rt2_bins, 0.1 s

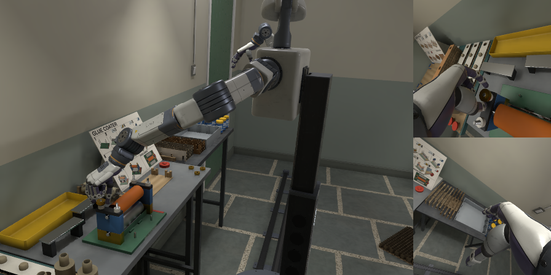R 340 -422 515, 0 0 -100, 100 0 0, 96, tips 15 -12 123, 21 106 124, 4 106 125, -13 107 122, -28 104 102. L 459 636 160, 0 0 -100, -64 -77 0, 14, tips 3 -27 125, 27 -67 125, 6 -45 69, -10 -42 61, -22 -41 55. Base. Camera -241 1412 701, 37 -88 -30, -91 -40 4

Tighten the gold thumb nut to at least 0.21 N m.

0 128 128 128 128 128 128 0 128 128 128 128 128 128 128 128 128 128 128 128 128 128 128 128 128 128 128 128 128 205 130 127 128 127 129 128 128 128 128 128 128 128 128 128 128 128 128 128
